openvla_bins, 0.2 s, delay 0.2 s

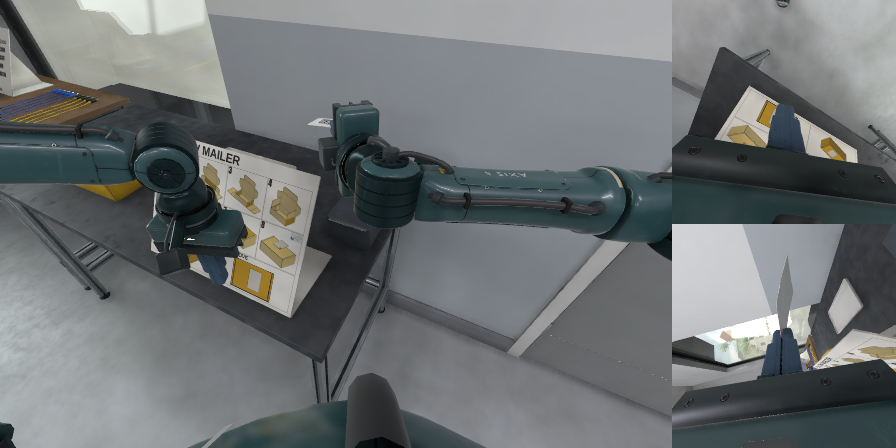R 3 -148 465, -22 -55 80, 4 82 58, 0. L -183 80 470, 0 73 69, -99 -7 8, 0. Base. Head 6 43. Camera 575, 0 -73 -68

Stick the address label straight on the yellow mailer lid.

128 128 128 128 128 128 0 128 128 128 128 128 128 1 130 140 127 128 128
